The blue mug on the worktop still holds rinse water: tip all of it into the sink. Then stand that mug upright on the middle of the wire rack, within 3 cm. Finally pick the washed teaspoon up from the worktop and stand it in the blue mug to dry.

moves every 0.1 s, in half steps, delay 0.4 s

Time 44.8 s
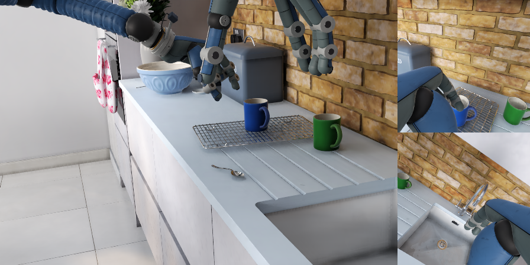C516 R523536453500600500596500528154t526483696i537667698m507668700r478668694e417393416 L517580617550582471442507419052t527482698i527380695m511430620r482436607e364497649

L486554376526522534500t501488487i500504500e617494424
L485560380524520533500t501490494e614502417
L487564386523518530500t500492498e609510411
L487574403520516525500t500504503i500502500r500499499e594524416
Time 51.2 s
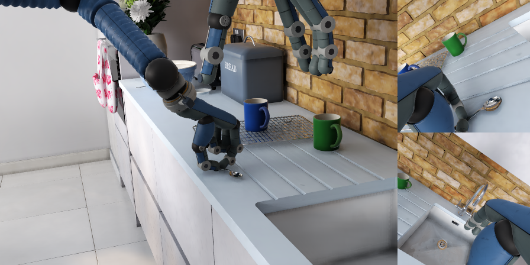C516 R523536453500600500596500528154t526483696i537667698m507668700r478668694e417392416 L507625567500600499417499444000t530440676i534416678m511431611r482434598e409502616

L497466498
L497452501
L497446501
L497448501e503478499
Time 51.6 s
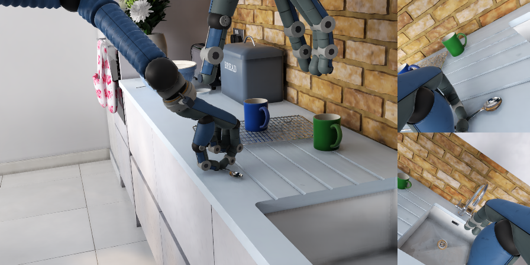C516 R523536453500600500596500528154t526483696i537667698m507668700r478668694e417392416 L507624567500600499417499444000t530440676i534416678m511429609r482433597e409502616

L498458499e500488500
Re517510507 L498472499
hold
L497494498
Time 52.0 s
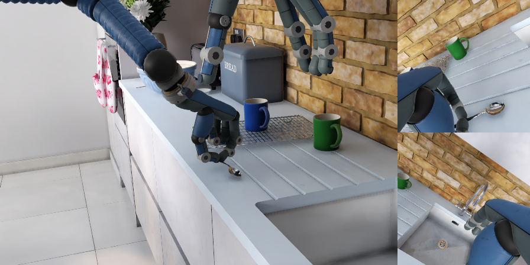C516 R523536453500600500596500528154t526483696i537667698m507668700r478668694e417392416 L507618567500600500417500444000t530439676i534416678m511429609r482433597e408498618

hold
hold
hold
L501490506503500499500
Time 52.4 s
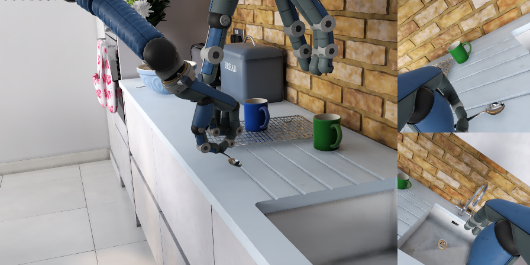C516 R523536453500600500596500528154t526483696i537667698m507668700r478668694e418392416 L507612567500600500417499444000t530439676i534416678m511429609r482433597e407495619

L506482513506502502500
L511466527512504503500
L517452540517506507500
L526436555523510508500
